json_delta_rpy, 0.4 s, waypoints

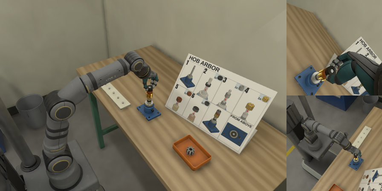R 535 17 165, 0 0 -100, 99 15 0, 24, tips 12 21 105, 20 57 105, 6 58 106. Base. Camera 60 -607 781, 44 62 -65, 82 -57 1

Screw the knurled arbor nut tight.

{"arm": {"position": {"x": -1.6, "y": 1.1, "z": 0.0}, "rotation": {"roll": 0.0, "pitch": 0.0, "yaw": -20.1}, "grip": 0.11, "thumb": {"thumb_x": 3.0, "thumb_y": 8.9, "thumb_z": -2.0}, "index": {"index_x": -1.0, "index_y": -7.0, "index_z": -1.0}, "middle": {"middle_x": -0.2, "middle_y": -2.6, "middle_z": -1.2}}, "base": {"forward": 0.7, "left": -0.3, "turn_left": -0.1}}
